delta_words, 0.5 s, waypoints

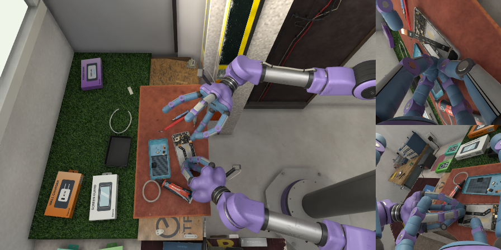R 25 715 322, -63 16 -76, 10 99 12, 195, tips 0 -110 179, 109 0 179, 1 111 178, -30 0 179. L 17 863 241, -49 57 66, 81 58 10, 0, tips 0 7 179, 10 -1 180, 0 -9 179, -10 -1 180. Camera 891, 1 91 42, 100 -2 0

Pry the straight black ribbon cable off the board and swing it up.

R right 25 up 21 near 11 tipnear 11 tipleft 9i500500500m499499501r500500500 L right 1 down 4 tipaway 0t500470478i457501464m500542465r543501465
